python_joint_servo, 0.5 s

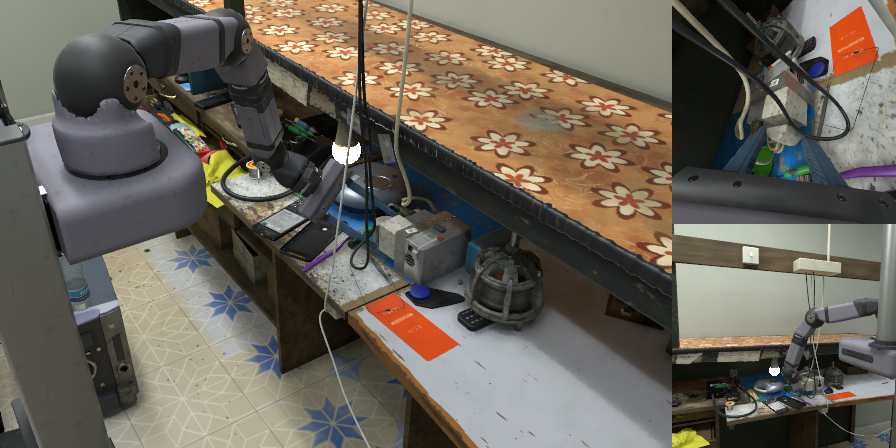R joints -35 90 70 91 -54 -142, 585 100 47, 62 -55 -56, -68 -2 -74, 65. Torso joints 971. Camera -134 -799 787, 47 70 -54, 83 -56 0
arm.servo_j([-0.613, 1.564, 1.228, 1.582, -0.935, -2.474])
arm.gripper.move(0.065)
torso.move(0.971)

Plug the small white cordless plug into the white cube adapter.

arm.servo_j([-0.602, 1.548, 1.277, 1.522, -0.922, -2.437])
arm.gripper.move(0.055)
